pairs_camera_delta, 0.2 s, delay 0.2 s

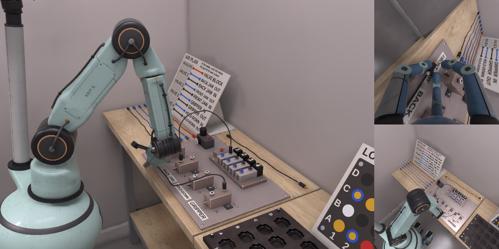R -125 128 1401, -23 25 94, 70 -63 34, 22, tips 0 -19 147, 16 10 146, -16 10 146. Camera 755, -2 -90 -44

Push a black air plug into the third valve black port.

position x=-1 y=+6 z=+4 rotation rx=+0.8 ry=-2.5 rz=-2.3 grip=-1 thumb thumb_x=+0 thumb_y=+0 thumb_z=+0 index index_x=+0 index_y=+0 index_z=+0 middle middle_x=+0 middle_y=+1 middle_z=+0
